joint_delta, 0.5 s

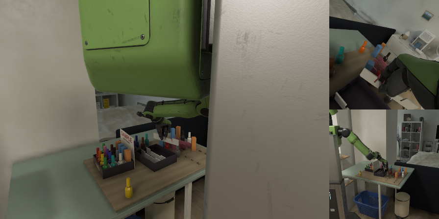R joints -6 44 86 -82 98, 363 -564 947, 3 -12 -99, -5 -99 11, 0, tips 15 39 125, 24 54 125, 6 53 125, -10 42 59. Torso joints 898. Base. Camera -97 233 1310, 48 -85 -22, -87 -49 0

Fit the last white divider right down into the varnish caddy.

R619441393409529500t500506498i500498499m500497498r500500500 B500500500
